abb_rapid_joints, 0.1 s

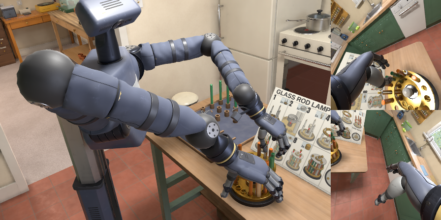R joints 6 135 -21 133 87 -22 49, 413 -372 340, 0 0 -100, 100 0 0, 96, tips 15 -12 123, 21 106 124, 4 106 125, -13 107 122, -28 104 102. L joints 92 17 -107 95 -125 48 -120, 559 -57 207, 4 -1 -100, -81 58 -4, 32, tips 15 -23 125, 24 -70 125, 7 -70 125, -10 -40 66, -21 -39 59. Torso joints 780. Base. Camera 287 -917 892, -8 87 -49, 99 3 -11
T_ROB_R: MoveAbsJ [6.3,135.1,-21.3,132.7,86.6,-22.4,49.3], vmax, fine, tool0;
T_ROB_R: g_MoveTo 96.0;
T_ROB_R: Set_thumb [14.9,-11.9,123.1];
T_ROB_R: Set_index [21.1,105.6,124.2];
T_ROB_R: Set_middle [3.9,106.2,125.3];
T_ROB_R: Set_ring [-12.6,106.7,121.6];
T_ROB_R: Set_little [-28.2,104.4,102.2];
T_ROB_L: MoveAbsJ [92.4,17.0,-107.4,95.1,-124.8,48.4,-120.2], vmax, fine, tool0;
T_ROB_L: g_MoveTo 31.9;
T_ROB_L: Set_thumb [15.2,-23.3,124.5];
T_ROB_L: Set_index [24.2,-70.0,125.3];
T_ROB_L: Set_middle [6.7,-70.2,125.4];
T_ROB_L: Set_ring [-9.9,-39.9,65.6];
T_ROB_L: Set_little [-21.0,-38.6,59.2];
Set_torso [779.9];
Set_base [0.0,0.0,0.0];

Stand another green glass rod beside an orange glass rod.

T_ROB_R: MoveAbsJ [6.3,135.2,-21.2,132.7,86.5,-22.4,49.4], vmax, fine, tool0;
T_ROB_L: MoveAbsJ [94.7,18.2,-106.3,96.9,-122.3,50.0,-120.8], vmax, fine, tool0;
T_ROB_L: g_MoveTo 32.1;
T_ROB_L: Set_thumb [15.3,-23.1,124.5];
T_ROB_L: Set_index [24.1,-70.1,125.3];
T_ROB_L: Set_middle [6.6,-69.5,125.4];
T_ROB_L: Set_ring [-10.0,-39.7,65.6];
T_ROB_L: Set_little [-20.7,-38.6,59.2];
